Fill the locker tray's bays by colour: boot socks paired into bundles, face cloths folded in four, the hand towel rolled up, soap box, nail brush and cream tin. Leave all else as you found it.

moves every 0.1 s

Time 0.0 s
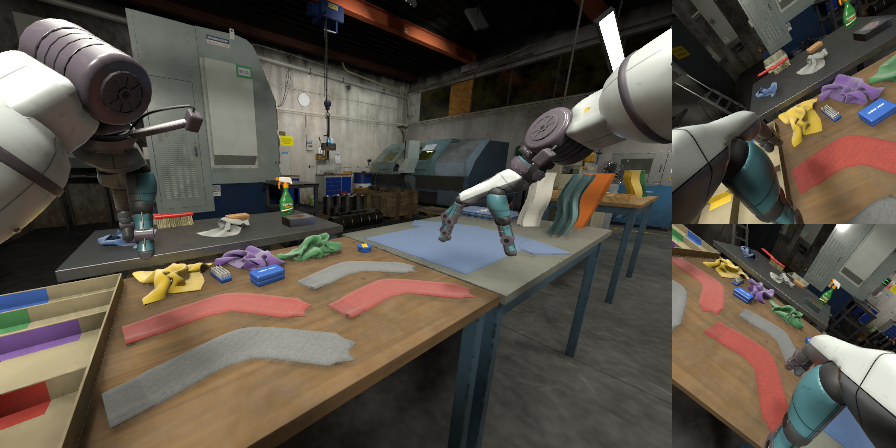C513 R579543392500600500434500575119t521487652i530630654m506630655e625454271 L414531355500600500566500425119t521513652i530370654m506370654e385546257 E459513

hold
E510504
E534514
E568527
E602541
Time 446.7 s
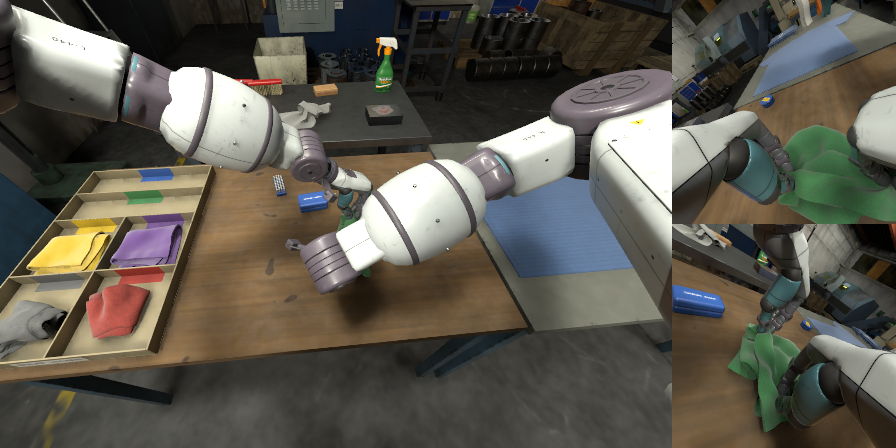C550 R514644337508599510559487580000t524553650i530572654m505569653e594548333 L511637373500600500414500450000t522452653i531432655m506433653e405516321 E494550

R499497499498499501500 L499496499e493505498
R499491498497499502500 L498493498e488505496
R500485497496497503500 L497490497e486505495
R503483497496494503500i499484494 L495489495500499500500e483509494
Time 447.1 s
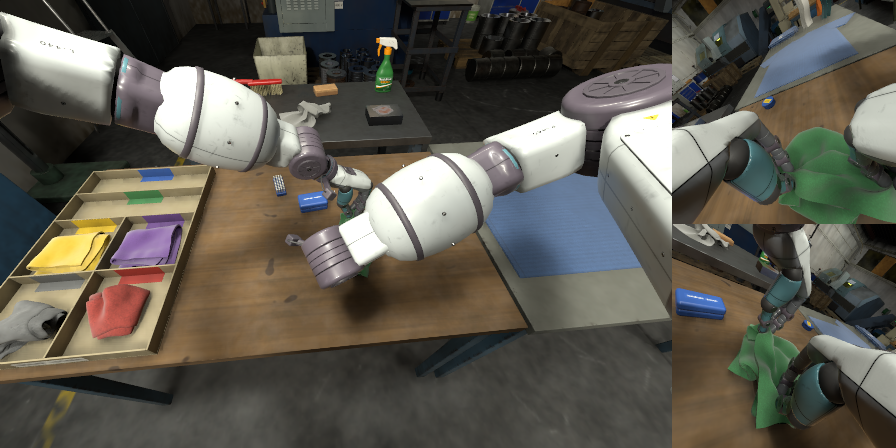C551 R514641336505600506558492581000t524553650i530572654m505569653e597545332 L511634372500600500414500450000t522452653i531432655m506433653e401518320 E494550

R505481498497490502500 L494486496500498500500e480508492
R509480498497487501500 L492485495500497500500e483502492
R513481497497485501500i500484494m501494498 L490485495500497500500
R517479498497485502500 L489483494501497500500
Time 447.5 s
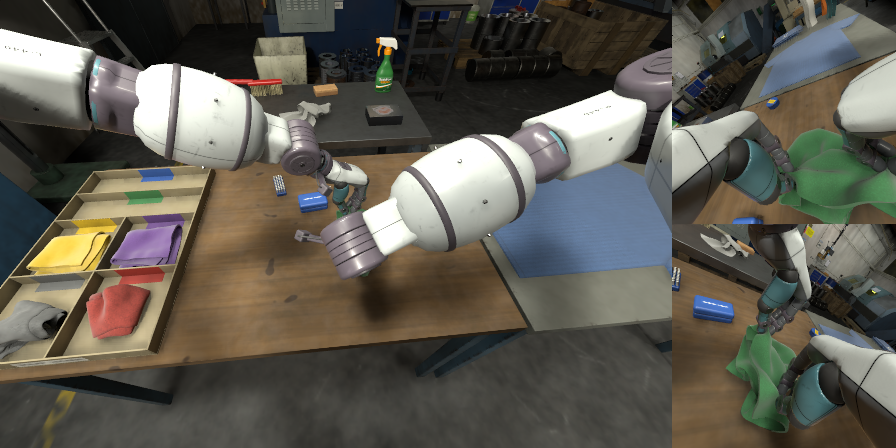C551 R517633335503600503544496590000t524553650i530572654m505568653e608537328 L508628371500600500416500446000t522452653i531432655m506433653e394519316 E494550

R519478499497485502500 L489483493500497500500
R517481499497488501500t501519492e536479477 L490486493500497500500
R512486499498491501500t501518493i499483494e526484481 L491489496
R506493499m500496498 L494495498
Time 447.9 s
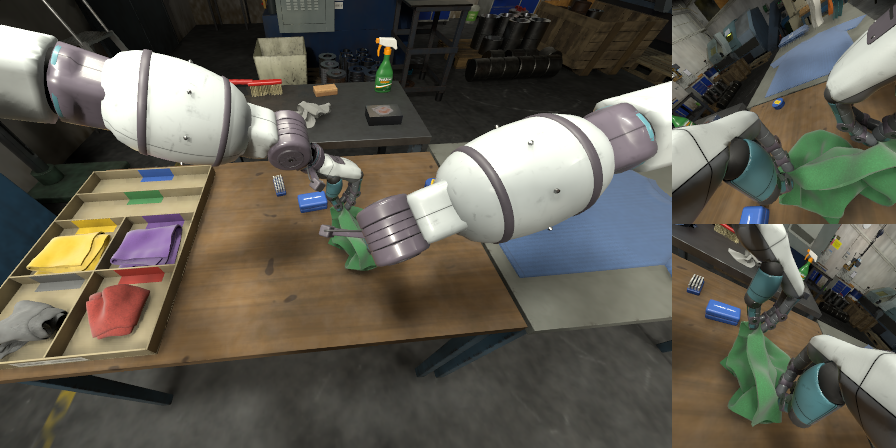C550 R523626335501600500527500596000t521559648i531568653m506565652e621529319 L503623368500600501418501443000t522452653i531432655m506433654e388516313 E494550

Rt503513495m500496498
Rt503514494i499487494
R500500501t500489504i499503501m500502502 L500500501
Rt500492504i499499501m500499502
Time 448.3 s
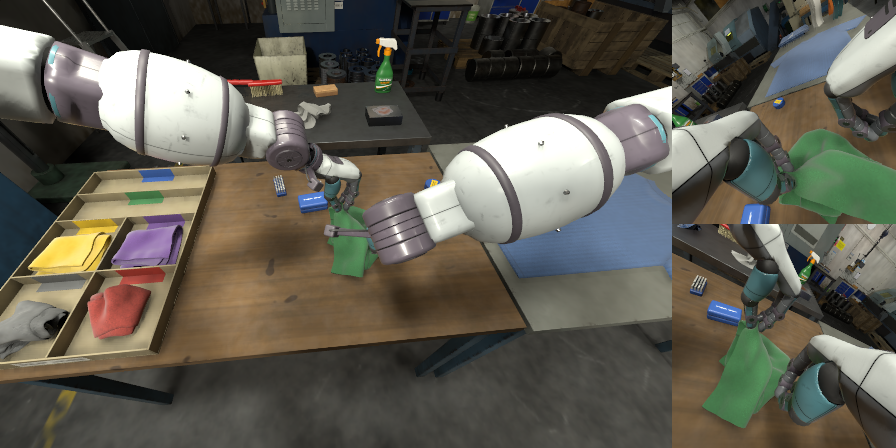C551 R523626335500600499526501596000t521558649i531568653m506566653e623529318 L503623369500600500418500443000t522452653i531432655m506433654e388516313 E494550

Rt500493504i499499501
Rt501498502i500496500
Rt501503499i500497499
Rt502511496i500492497m500496498 L500500500
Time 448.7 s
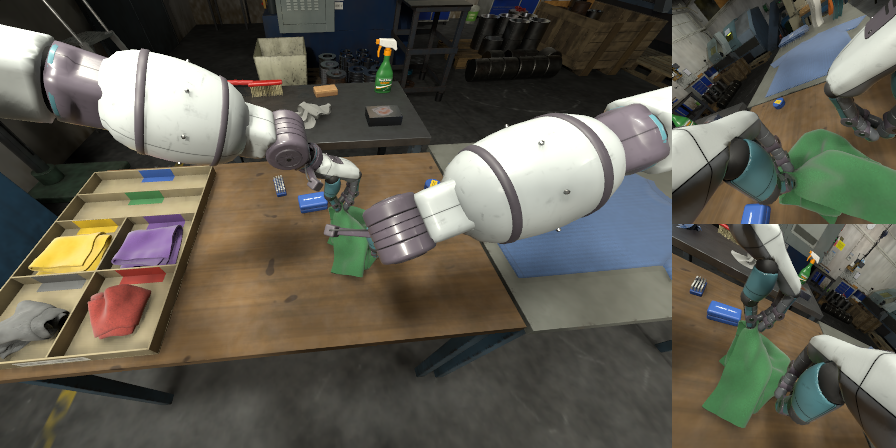C550 R523626335500600499526501596000t521552653i530567654m506564654e623529318 L503623369500600501418500443000t522452653i531432655m506433654e388516313 E494550

R507497500500498500500t501508497i499495498m500498499 L500494499500499500500
R516493499500495500500t501501500i500498500m500501500 L501485498500497500500
R530487498500492500500t500493501i500504500m500507501e540490465 L503473498500494500500
R539485497500490500500t500496501i500501500m500504501e553489451 L506464496500492500500
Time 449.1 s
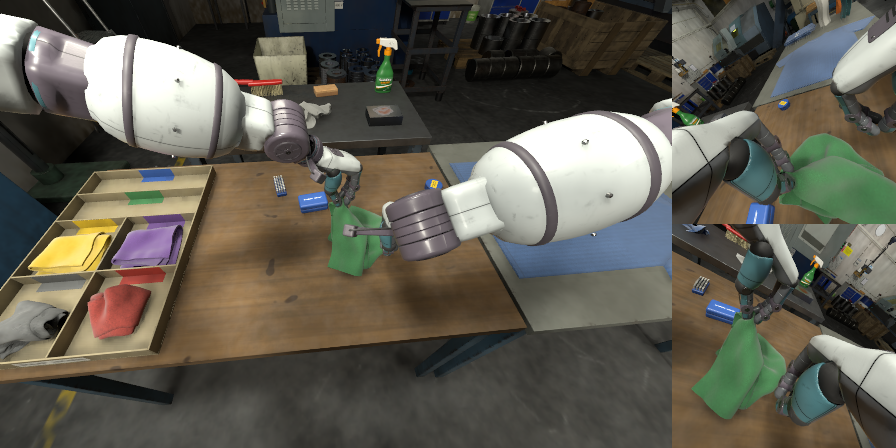C551 R532623334501600499519500598000t521549653i530568654m506567654e632527311 L503616368500600500421500439000t522452653i531432655m506432654e387514311 E494550

R535487499500492500500t500494500i500504500m500506500e545493455 L507459496500491500500
R519493499t500493500i500506500m500507500e524499474 L505461495500491501500e501477493
R504500500500499500500t501490500i500509500m500509500e507502492 L501476497e500485494
Rt501491500i500509500m500509500e501499499 L499487502500498500500e502489497
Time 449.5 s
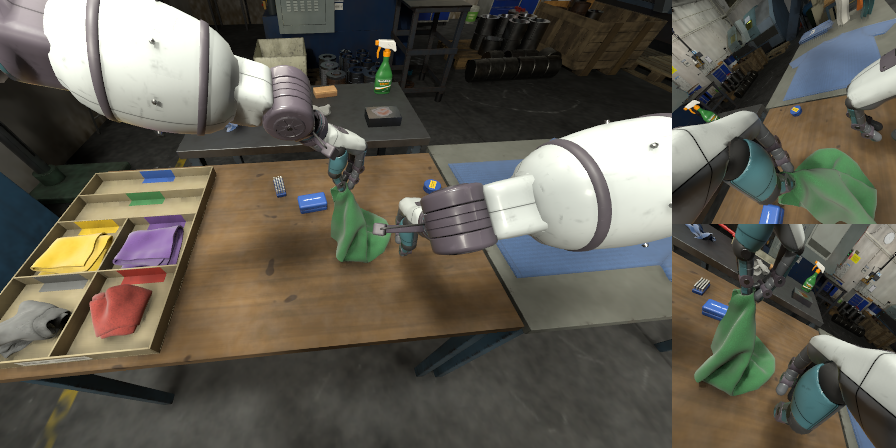C550 R538621335500600500513500599015t521540653i530576654m506576654e643527300 L504603368500600501427501431000t521452653i531432655m506432654e386506310 E494550

hold
Rt500497500
R501498500
hold
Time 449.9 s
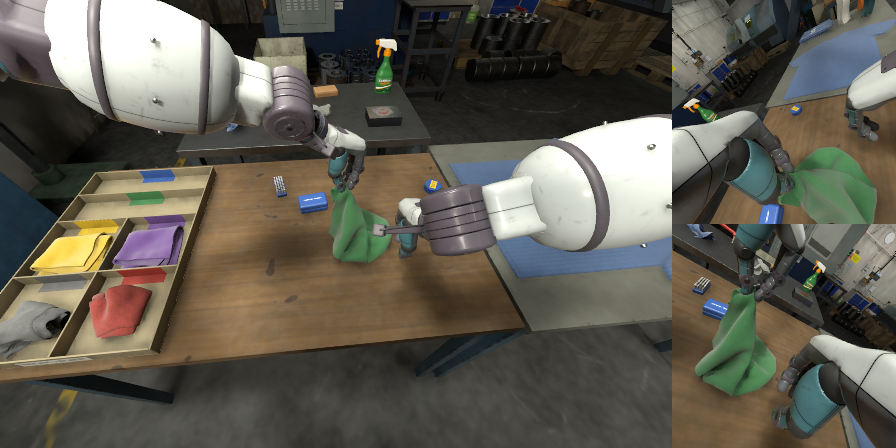C551 R538621335500600500513500599023t522536653i530580654m506580654e643527300 L505603367500600500428500431000t521452653i531432655m506432654e386505309 E494550

L500500499
hold
L500500499
hold
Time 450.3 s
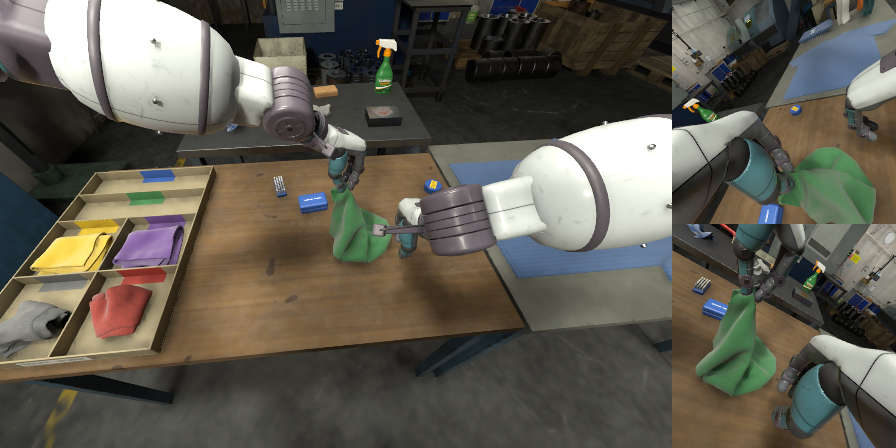C551 R538621334501600500513500599023t522536653i530580654m506580654e643527299 L505603367500600500428500431000t521452653i531432655m506432654e387505309 E494550

hold
L500500500
hold
R503499501500498500500t500496500i500504500m500503500 L499498500500499500500
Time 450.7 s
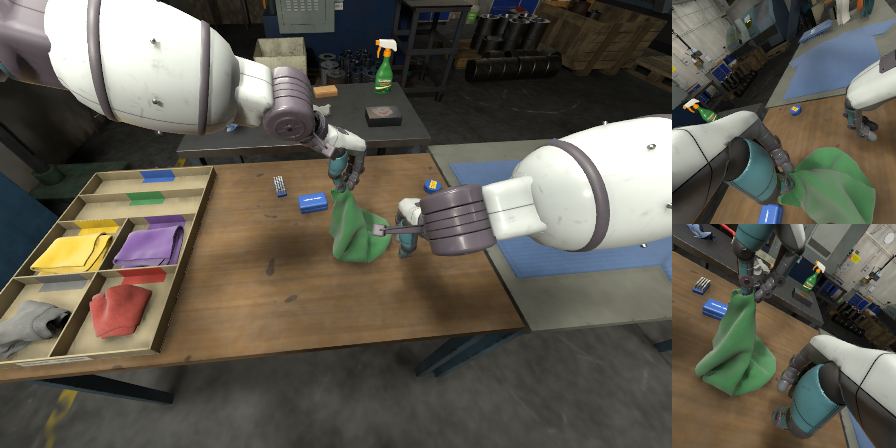C550 R538621335500600500513500599023t522536653i530580654m506580654e643527300 L505603367500600500428500431000t521452653i531432655m506432654e387505309 E494550

R510496505500496500500t500493500i500507500m500507500e517508481 L499490499500497500500
R519493509500493501500t500497500i500503500m500502500e529511465 L500480498500494500500
R529489514500489501500t500496500i500503500m500503500 L500471497500492500500
R534486517500486501500i500502500m500502500 L500465496500490500500e499479491
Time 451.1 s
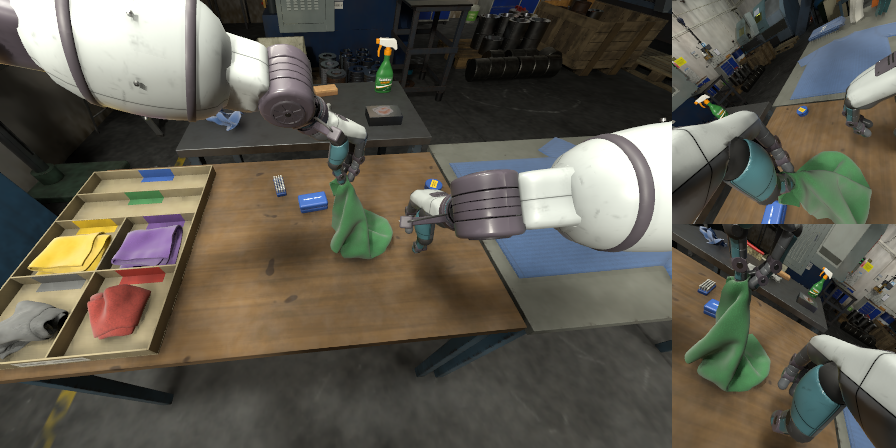C551 R545618337500600499504501600033t522531653i530585654m506585654e652528287 L504596366500600500433500426000t521452653i531432655m506432654e386501307 E494550

R536484519500485501500t500494500i500506500m500506500 L499463496500489500500e501475490
R533486518501485501500t500498500i500502500m500503500 L498466496500489500500e503476491
R530488515501485501500t500497500i500503500m500503500 L498470497499489501500e503480492
R526487513501486501500t500498500 L500469498500488501500e506478493
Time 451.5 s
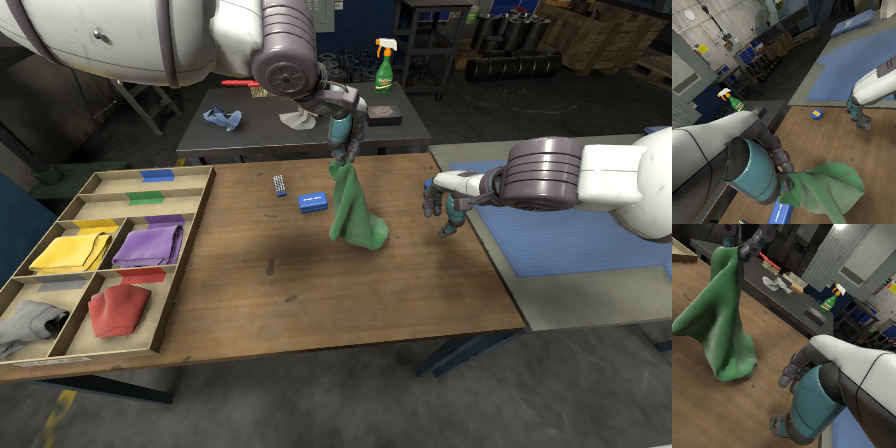C550 R559611345500600500480500598042t521527653i530590654m506590654e664530267 L504580364500600500447500415000t521452653i531432655m506432654e386492303 E494550

R523489508500488500500 L501472498500486501500e508479494
R520486507500490500500t500498500i500502500m500502500 L502470498500485500500m500509496e510477494
R518487505500492500500 L501473498499484500500e511478495
R517486506500493501500t500498500i500502500m500502500e506508479 L501472499500484500500e513477494
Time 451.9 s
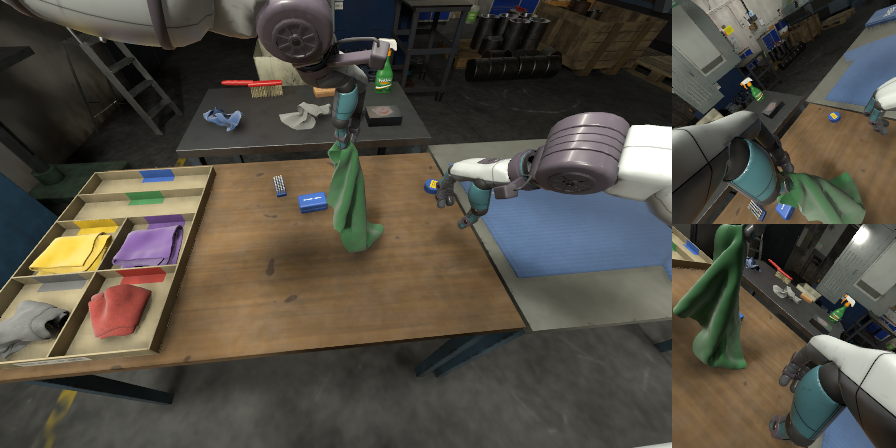C550 R567606348500600500466500594047t521525653i530592654m505592654e668533256 L504569364501600500466500406000t520452652i531433654m506431654e389484301 E494550

R517487505500493500500e506509481 L501474499500483501500
R517487504500493500500t500498500i500502500m500502500e505508483 L501474499500483501500
R515485505500493500500 L501473498500483501500
R513488504500493500500t500497500i500502500m500502500 L500477498500483501500
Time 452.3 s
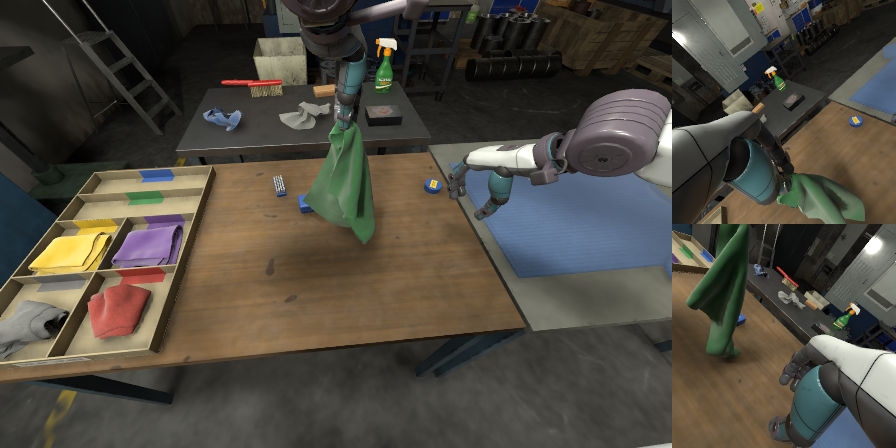C550 R574601350500600500457500590050t521523653i530594654m505594654e669536249 L504559363500600500489500401000t519451652i531433654m506431654e394475298 E494550

R510490503500493500500 L501481498500484501500e512494503
R508492502500494500500 L502484498500484500500e511500507
R506495501499494500500 L501488498500483500500e513497505
R505495501499494500500 L500489498500483501500
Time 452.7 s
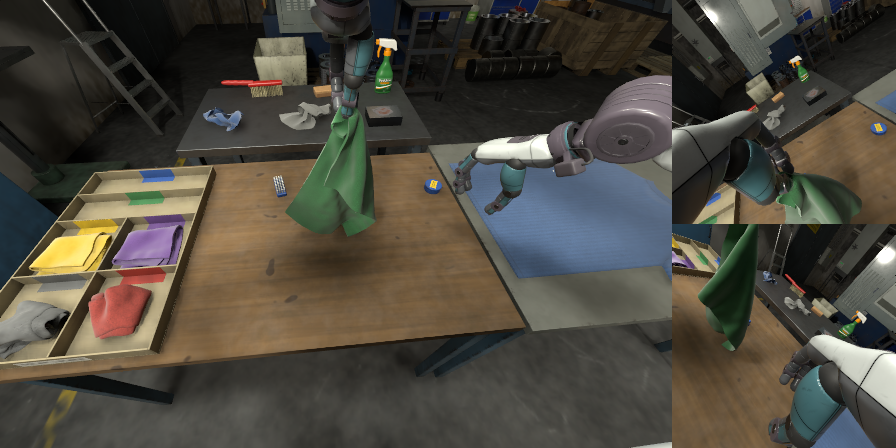C551 R577598350500600500449500586053t521521653i530595654m505595654e670536246 L505553362501600500513500401000t518451652i531433654m506431654e399473299 E494550

R505496499500495500500 L500491497500483501500
R505494500500496500500 L501489497500483501500e514498506
R504495500500496500500 L500491497500484501500e512505510
R504495501500495500500 L499493498500484501500
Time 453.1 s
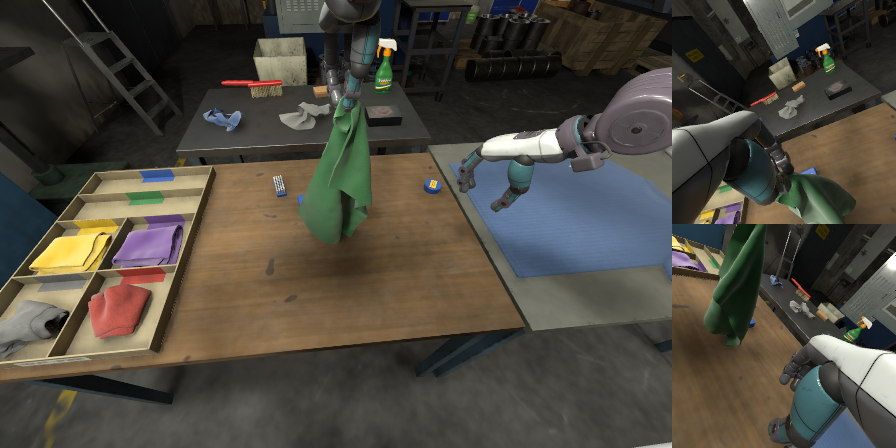C550 R579596350500600500444500583053t521521653i530595654m505595654e670537245 L504549361500600500535500406000t518451652i531434654m506431654e404472302 E494550

R504496501500495500500 L499494499500483500500
R505496500500496500500 L500494498499483500500
R505497500500496501500 L501493498499483501500
R503497500500496501500 L500493498500483501500
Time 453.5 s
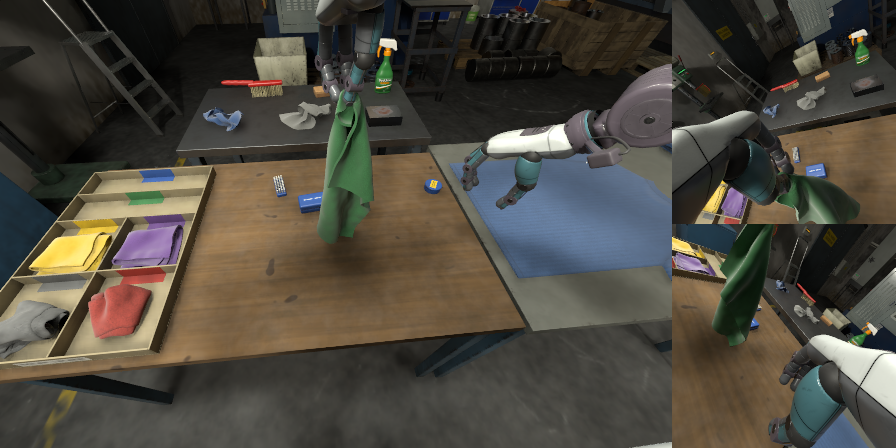C550 R581594350500600500438500579053t521521653i530595654m505595654e671537243 L504546360500600500556500417000t517451652i531434654m506431654e411470303 E494550

R502498500500495500500 L499495498500483501500e519490499
R502498500500495500500 L498495499500483500500
R503498500500496500500 L498496499500484501500
R503498500500496500500 L498496499500484501500
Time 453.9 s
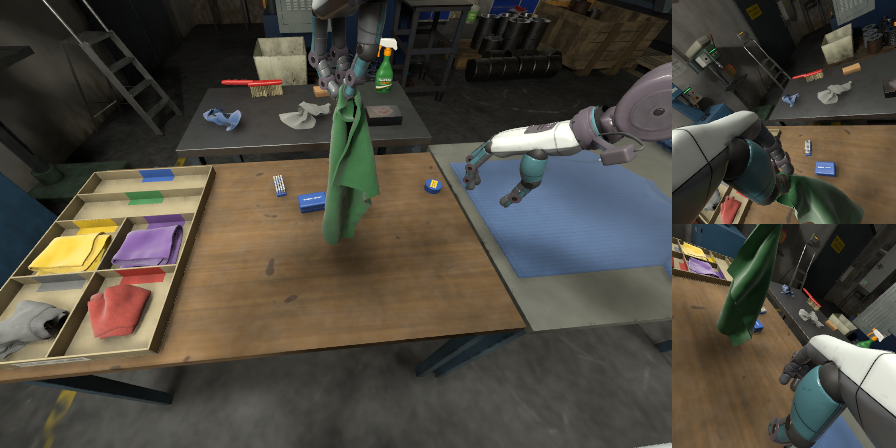C551 R582593350500600500434500575053t521521653i530595654m505595654e671537243 L503544359500600500574500432000t517451652i531434654m506430654e417466302 E494550

R502498500500496500500 L499498498500483501500
R501499500500496500500 L500498499500484500500
R500499500499496500500 L500499499500488500500
L499499499499492500500
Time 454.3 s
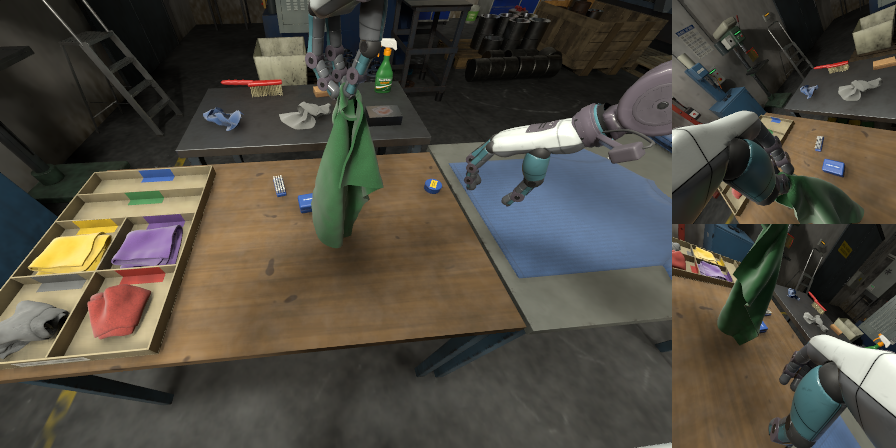C551 R582593350500600500429500571053t521521653i530595654m505595654e670537243 L503543359500600501586500448000t517451652i531435654m506430655e422466303 E494550

R500499500500499500500 Le506497499
L500500500500498501500
hold
hold
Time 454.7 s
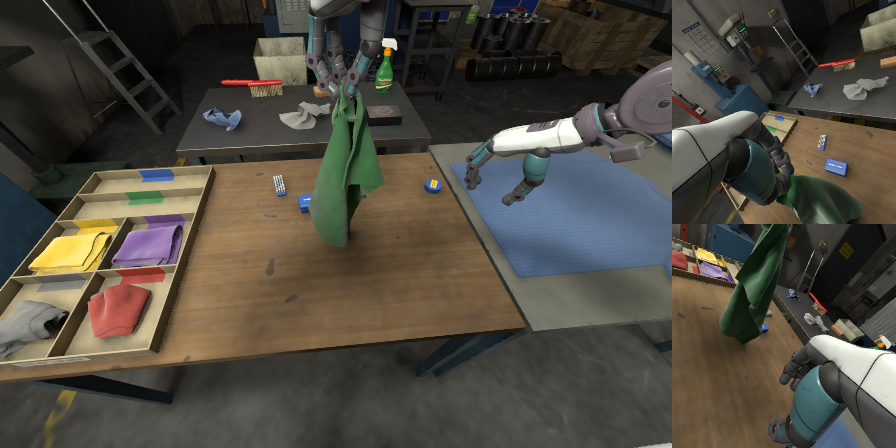C550 R582592350500600500429500571053t521521653i530595654m505595654e671537243 L503543359500600500587501451000t517451652i531435654m506430655e424465304 E494550

hold
hold
hold
hold
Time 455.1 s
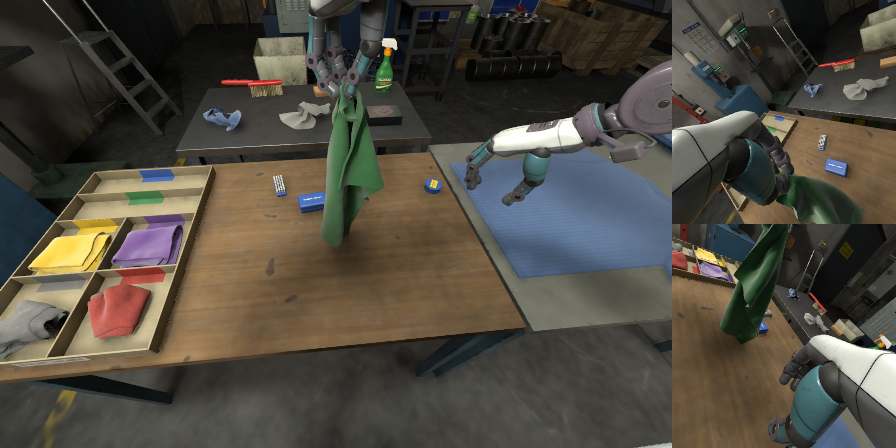C551 R582592350500600500429500571053t521521653i530595654m505595654e671537243 L503543359499600500587501450000t517451652i531435654m506430655e424465303 E494550

R500500500
hold
hold
hold
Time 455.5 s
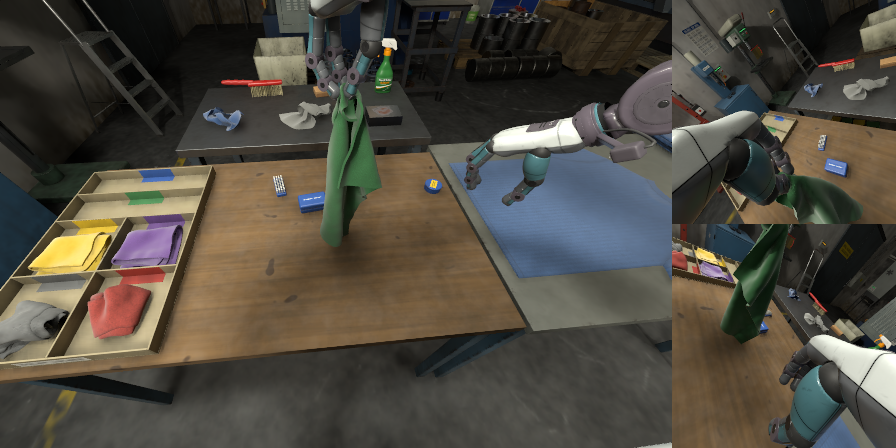C551 R582592350500600500429500571053t521521653i530595654m505595654e671537243 L503543359499600500587501450000t517451652i531435654m506430655e424465303 E494550

hold
R500501501 L499499501
hold
hold
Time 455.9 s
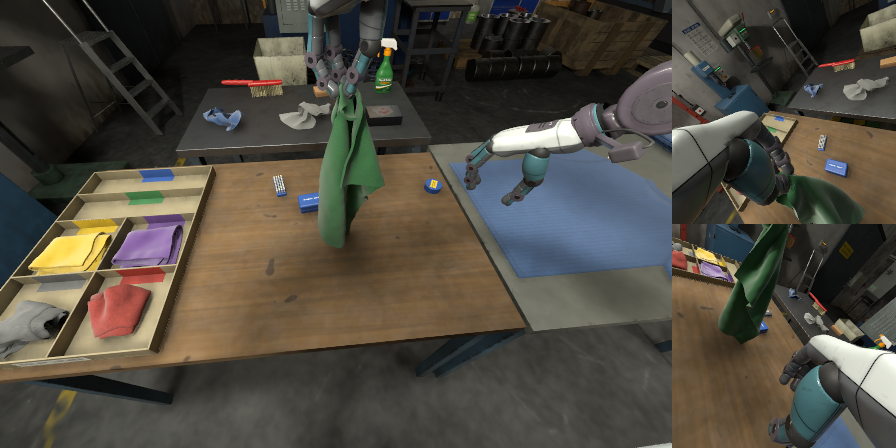C551 R582593350500600500429500571053t521521653i530595654m505595654e671537244 L503543359499600500587501450000t517451652i531435654m506430655e424465303 E494550

hold
hold
L500500500
hold
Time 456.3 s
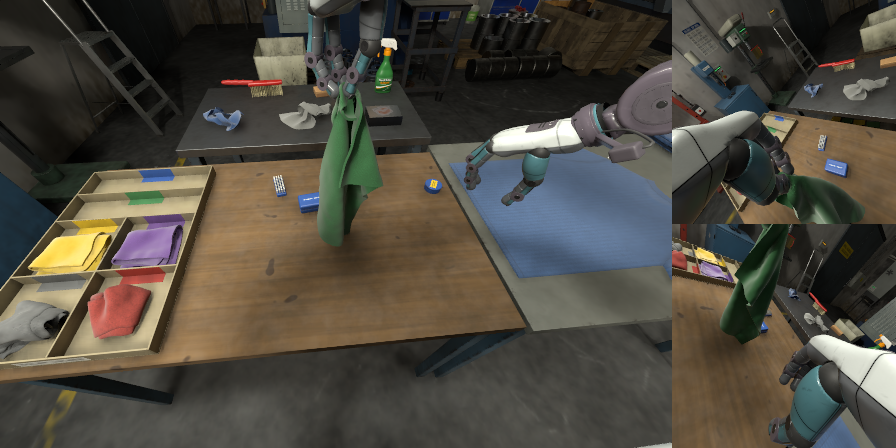C551 R582593350500600500429500571053t521521653i530595654m505595654e671537244 L503543359499600500587501450000t517451652i531435654m506430655e424465303 E494550

hold
hold
hold
hold
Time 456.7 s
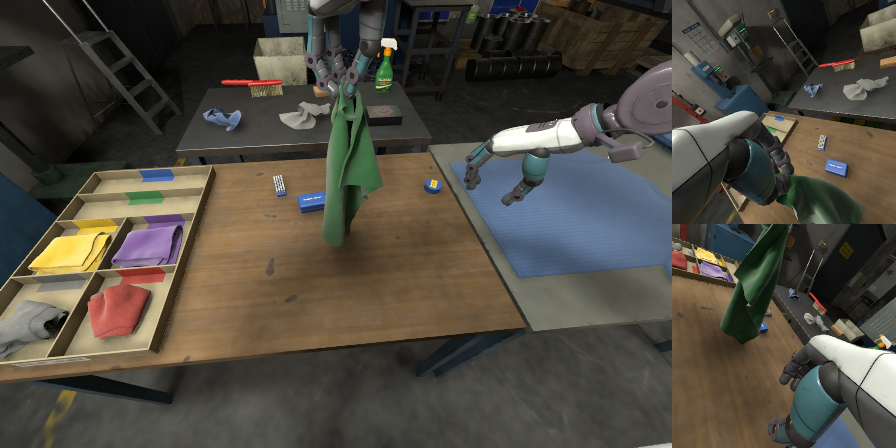C551 R582593350500600500429500571053t521521653i530595654m505595654e671537244 L503543359499600500587501450000t517451652i531435654m506430655e424465303 E494550

hold
hold
hold
hold
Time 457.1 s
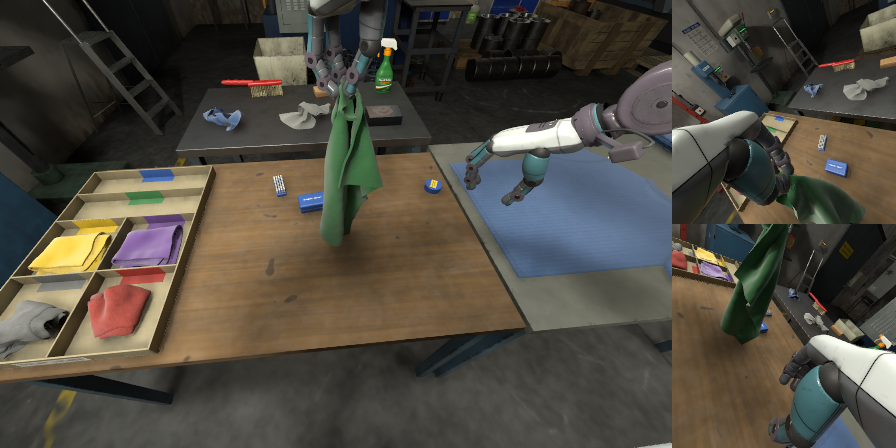C551 R582593350500600500429500571053t521521653i530595654m505595654e671537244 L503543359499600500587501450000t517451652i531435654m506430655e424465303 E494550

hold
hold
hold
hold
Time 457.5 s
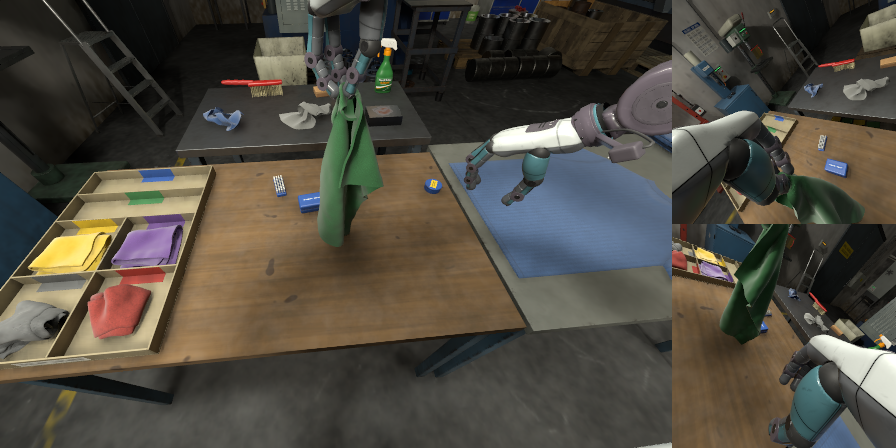C551 R582593350500600500429500571053t521521653i530595654m505595654e671537244 L503543359499600500587501450000t517451652i531435654m506430655e424465303 E494550

hold
hold
hold
hold
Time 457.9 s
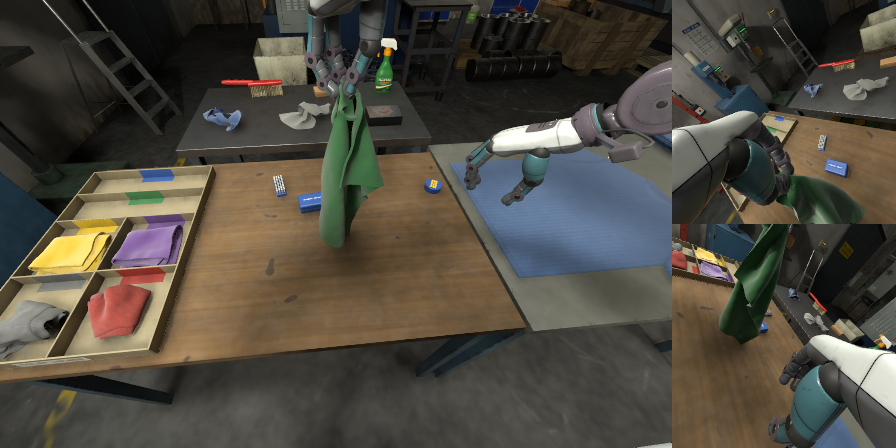C551 R582593350500600500429500571053t521521653i530595654m505595654e671537244 L503543359499600500587501450000t517451652i531435654m506430655e424465303 E494550

hold
hold
hold
hold
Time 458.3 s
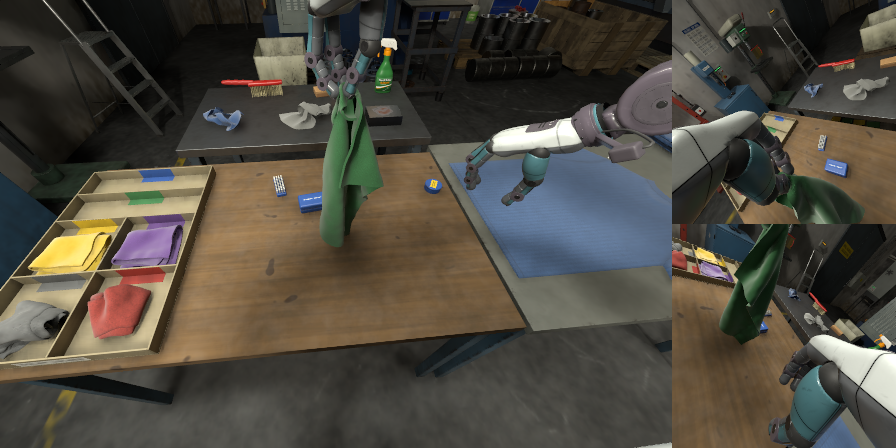C551 R582593350500600500429500571053t521521653i530595654m505595654e671537244 L503543359499600500587501450000t517451652i531435654m506430655e424465303 E494550

hold
hold
hold
hold
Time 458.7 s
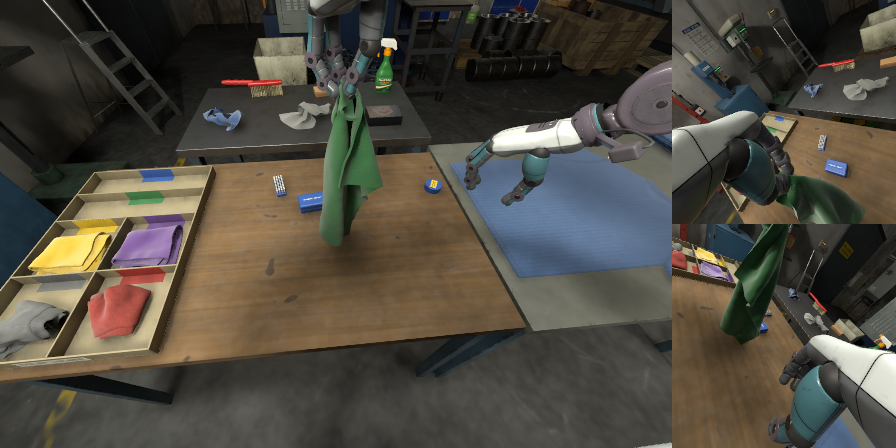C551 R582593350500600500429500571053t521521653i530595654m505595654e671537244 L503543359499600500587501450000t517451652i531435654m506430655e424465303 E494550

hold
hold
hold
hold
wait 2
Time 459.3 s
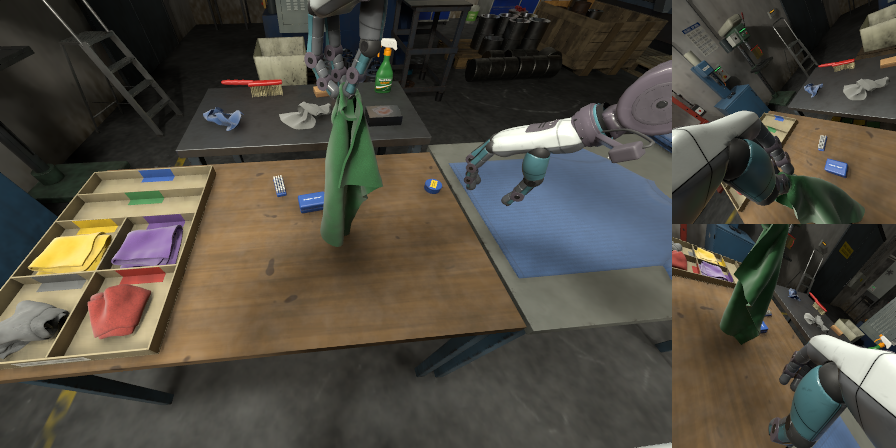C551 R582593350500600500429500571053t521521653i530595654m505595654e671537244 L503543359499600500587501450000t517451652i531435654m506430655e424465303 E494550

hold
hold
hold
hold
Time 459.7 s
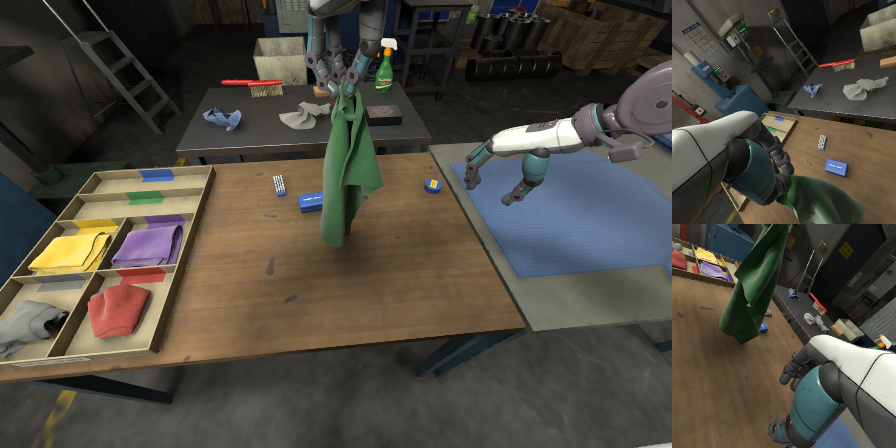C551 R582593350500600500429500571053t521521653i530595654m505595654e671537244 L503543359499600500587501450000t517451652i531435654m506430655e424465303 E494550

hold
hold
hold
hold
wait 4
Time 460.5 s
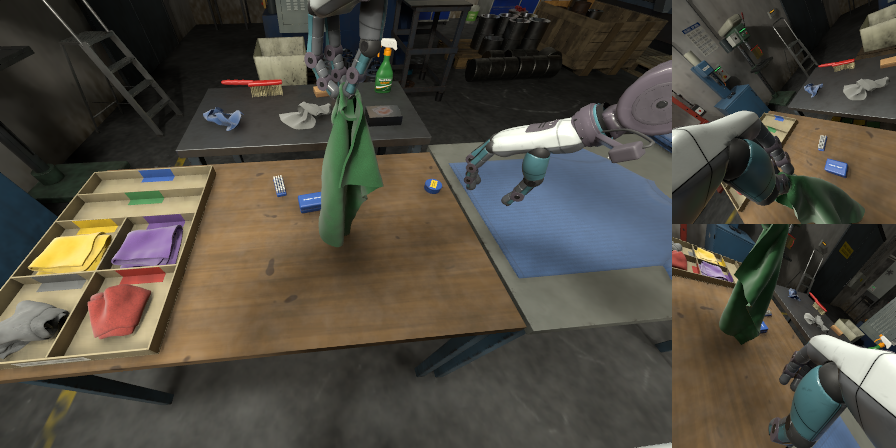C551 R582593350500600500429500571053t521521653i530595654m505595654e671537244 L503543359499600500587501450000t517451652i531435654m506430655e424465303 E494550

hold
hold
hold
hold
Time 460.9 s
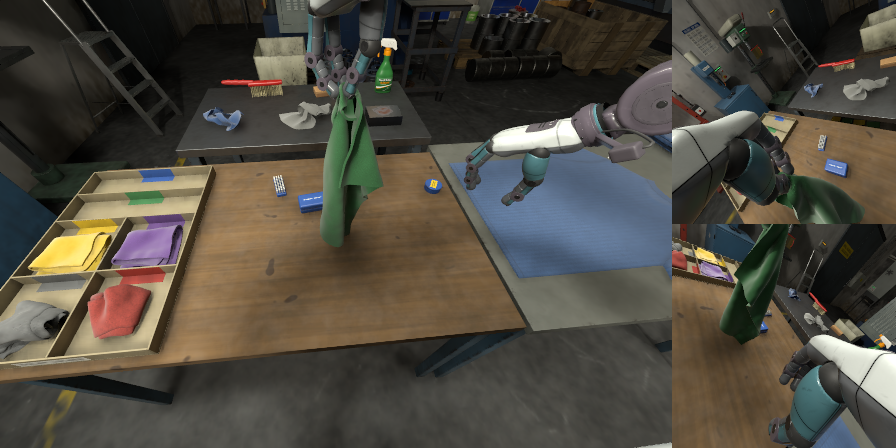C551 R582593350500600500429500571053t521521653i530595654m505595654e671537244 L503543359499600500587501450000t517451652i531435654m506430655e424465303 E494550

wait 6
Re500501501
hold
hold
Re500500501 L500499500500500499500
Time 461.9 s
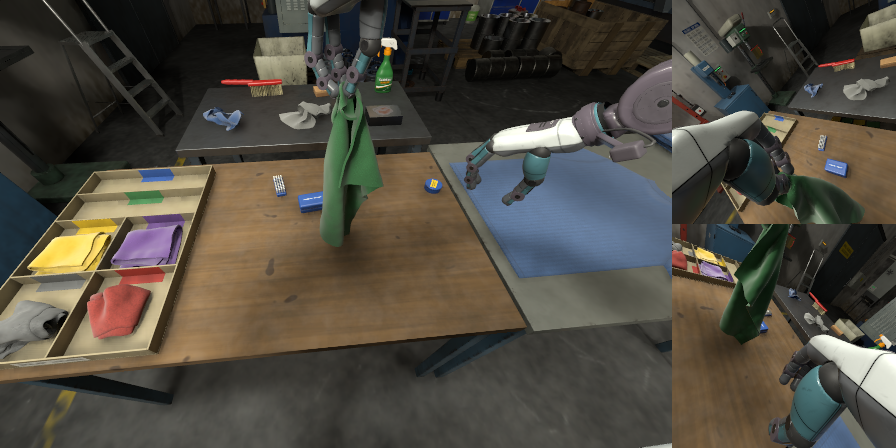C551 R582592350500600500429500571053t521521653i530595654m505595654e671537243 L503543359499600500587501450000t517451652i531435654m506430655e424465303 E494550

Re500500501 L500500500
Re500500501
Re500500501
R500500500e500500501
Re500500501
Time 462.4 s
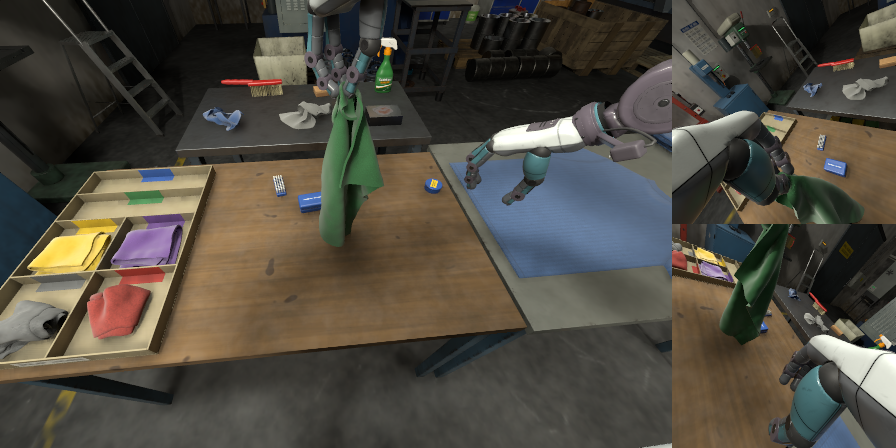C551 R582592350500600500429500571053t521521653i530595654m505595654e671537243 L503543359500600500587500450000t517451652i531435654m506430655e423465303 E494550

Re500500500
Re500500500
Re500500500
Re500500500
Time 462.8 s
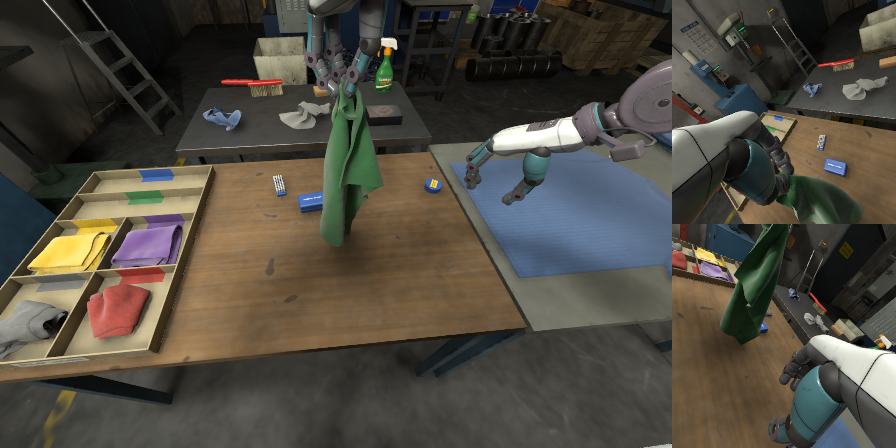C551 R582592350500600500429500571053t521521653i530595654m505595654e671537244 L503543359500600500587500450000t517451652i531435654m506430655e423465303 E494550

Re500500500
Re500500500
Re500500500
Re500500500
Re500500500
Re500500500
Re500500500
Re500500501
Re500500501
Re500500500
Re500499500
Re500500500
Re500500501
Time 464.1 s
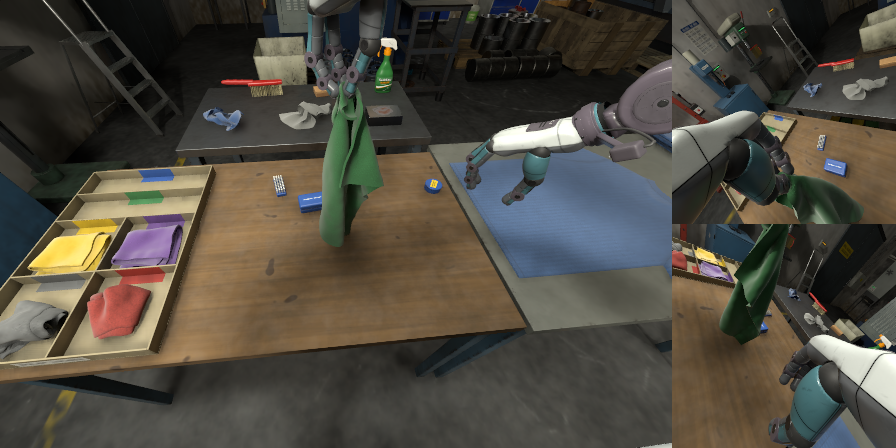C551 R582592350500600500429500571053t521521653i530595654m505595654e671537244 L503543359500600500587500450000t517451652i531435654m506430655e423465303 E494550

Re500500501
Re500500500
Re500500500
Re500500500
Re500500500
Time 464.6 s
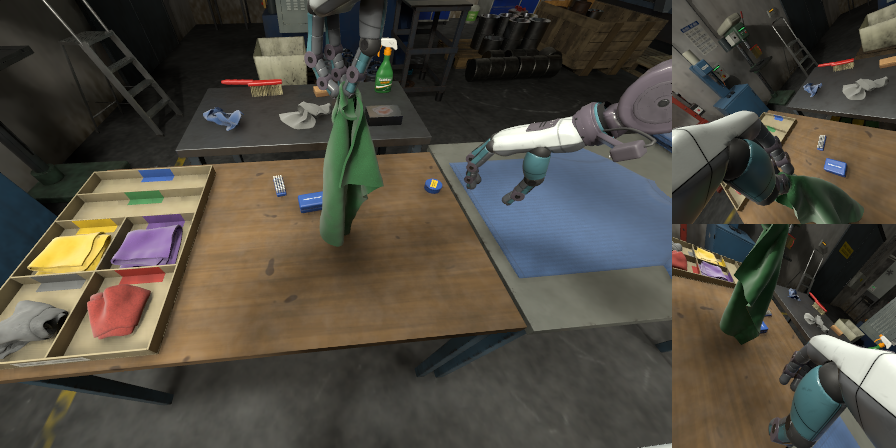C551 R582592350500600500429500571053t521521653i530595654m505595654e671537243 L503543359500600500587500450000t517451652i531435654m506430655e423465303 E494550

Re498538502
Re498545502
Re497552502
Re498542502
Re499521501
Re493576504
R502502500500501501500e490597502 L502499502e504497500
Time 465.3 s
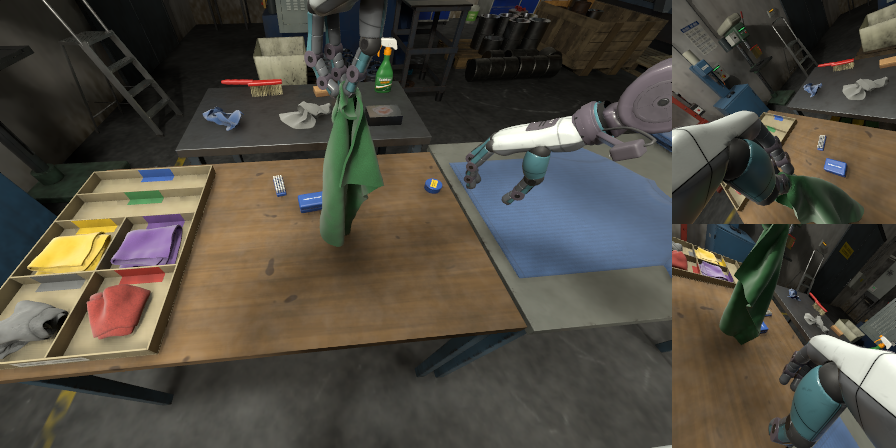C550 R582593350500600500429500570053t521521653i530595654m505595654e670537244 L503542359500600500587500450000t517451652i531435654m506430655e423465303 E494550

R507497499500505504500e490599493 L505498507e508496502
R515491501502510509500e489608480 L511489514e514491502
R527521492498517514500e486640466 L515499517
R540525493499524519500 L519495522
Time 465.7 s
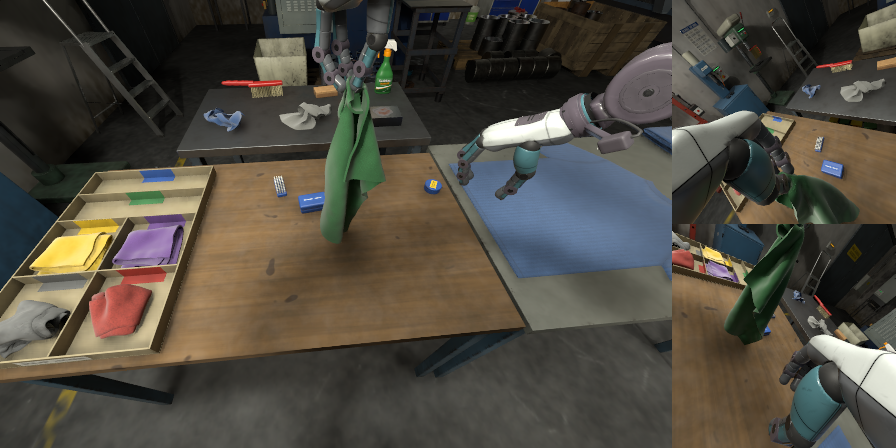C550 R577590352503600501426502567054t521521653i530595654m505595654e670539250 L507542364500600500587500450000t517451652i531435654m506430655e428466306 E494550

R554525491500531524500 L521492523
R569532485499538529500 L519495521
R583535480499545533500 L517494520
R598539475498552537500 L513494519
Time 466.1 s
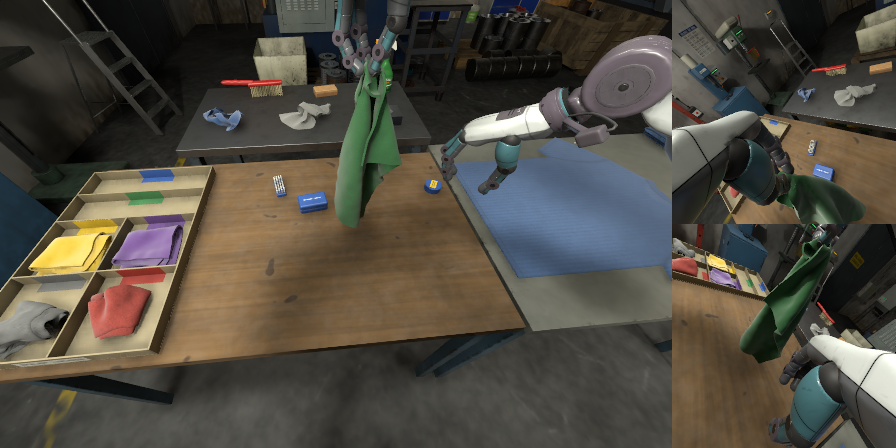C551 R568589355500600502423499564054t521521653i530595654m505595654e667546257 L514539372500600499587500450000t517451652i531435654m506430655e437468308 E494550

R614544471497558540500 L510496520500500499500
R629549467496564542500 L509499520
R643554463495569544500 L508501520e514505504
R656558457494574545500 L507502520
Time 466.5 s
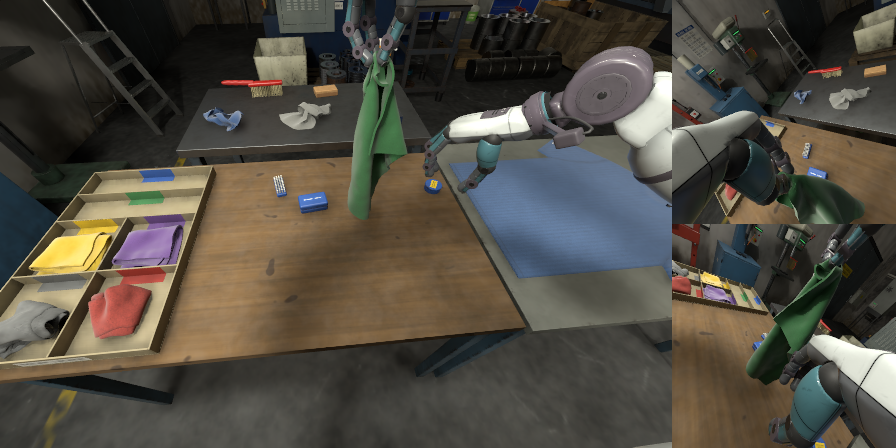C551 R559589356488599503426489566054t521521653i530595654m505595654e663564261 L518538380501600499587499450000t517451652i531435654m506430655e443471310 E494550

R666561450493578545500 L506502520
R674563445491580544500 L505503521
R677567440490581543500 L504504521
R677569435489581542500 L503505521
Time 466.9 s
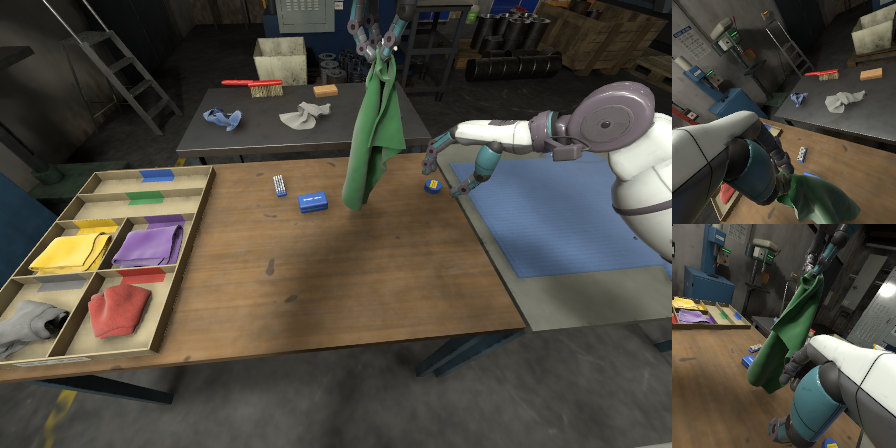C551 R558591357468595505442476578054t521521653i530595654m505595654e657589252 L520540389501600499587499450000t517451652i531435654m506430655e449474313 E494550

R672569431488579540500 L503505519501500500500e506517510
R663568427487576537500 L504507516e505521512
R647565426488571534500 L505508512e505521511
R625559429489564530500 L506509508e506517509
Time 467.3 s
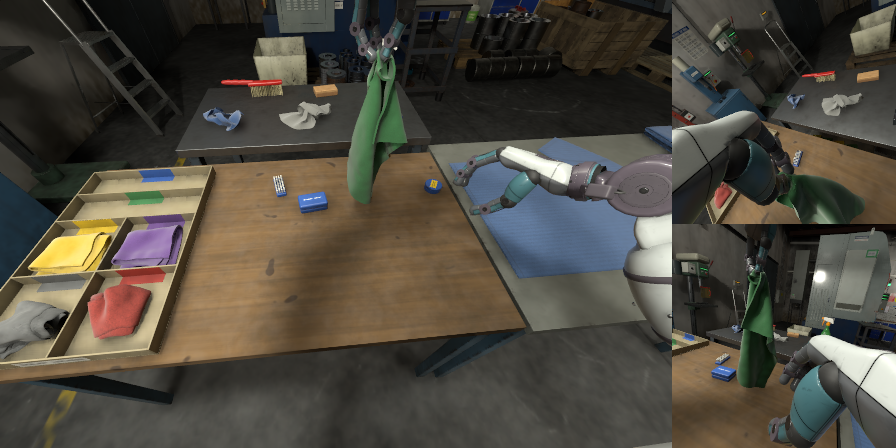C551 R577600351446583517485471594054t521521653i530595654m505595654e643617221 L522542396501600499587499450000t517451652i531435654m506430655e451482317 E494550

R597549435491554525500 L508509504e506516508
R562537448494541519500 L510513499501499500500e506517509
R525527467497526514500 L512520494e505523511
R501516485500515509500 L513525491500498500500e503528512
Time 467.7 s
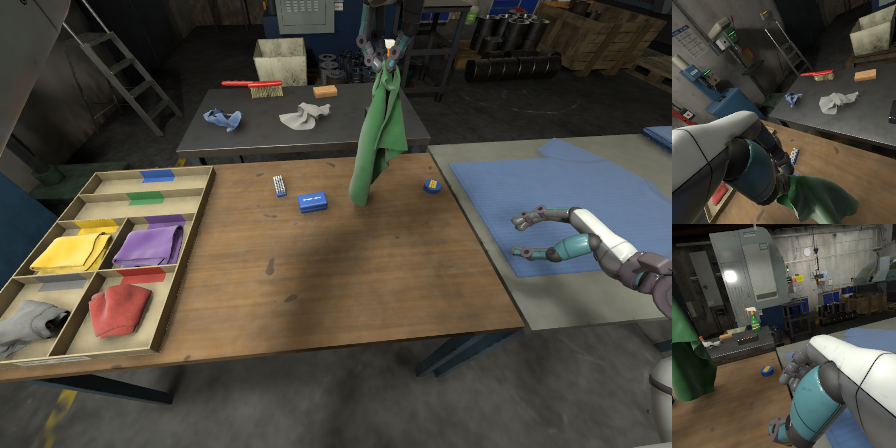C550 R602613335441569541540482590054t521521653i530595654m505595654e616633185 L525546397501600500587499451000t517451652i531435654m506430655e453489321 E494550

R495516491500511508500 L514532489e502534514
R496515489500511508500 L517532485500498500500e504529511
R495513487500511509500 L518532480e507520507
R495512486500511509500 L518534477500498501500
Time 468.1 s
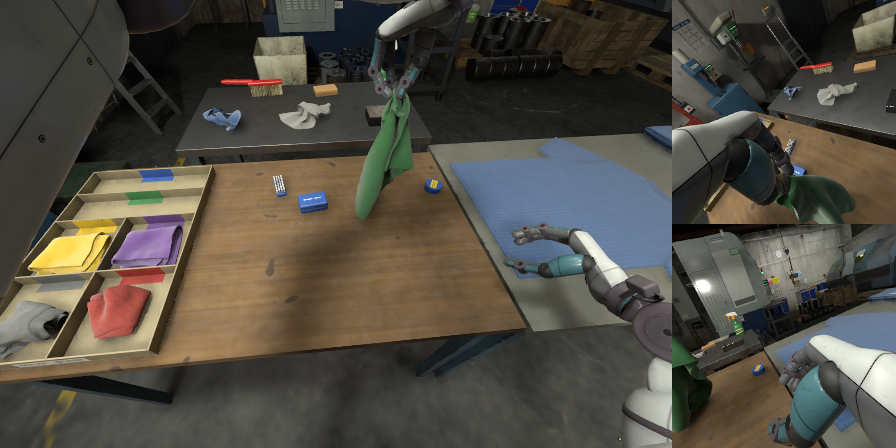C551 R601619328441561552558488580054t521521653i530595654m505595654e599639176 L532560390501600500588499453000t517451652i531435654m506430655e454500324 E494550

R495510489501511509500e460510486 L517533479
R496508493501510508500e470503486 L518532483499498500500
R496507495500509507500e481499487 L519531486
R496505496500506505500e490497489 L519529486499498500500
